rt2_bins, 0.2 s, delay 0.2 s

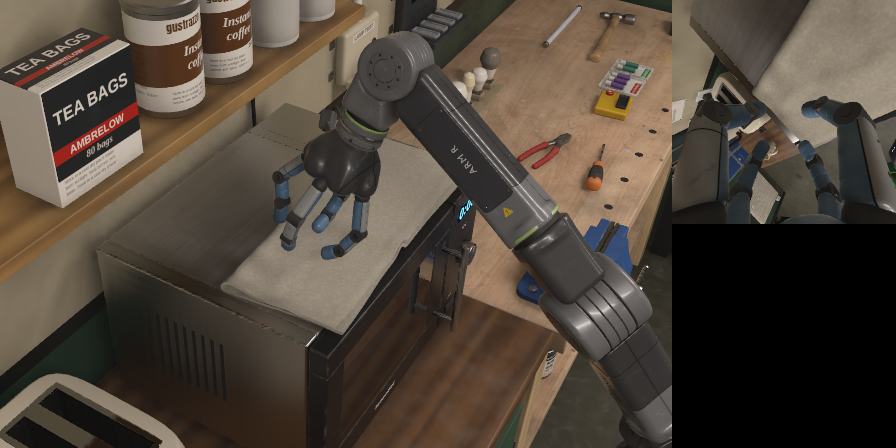R 501 -230 386, 41 -1 -91, -63 71 -29, 60, tips 0 -38 147, 38 0 146, 0 38 147, -38 0 147. Camera 702 626 1093, -21 -76 -62, -97 25 3

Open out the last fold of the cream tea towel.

0 103 115 123 128 128 155 144 128 127 128 129 128 128 128 129 128 127 128 128
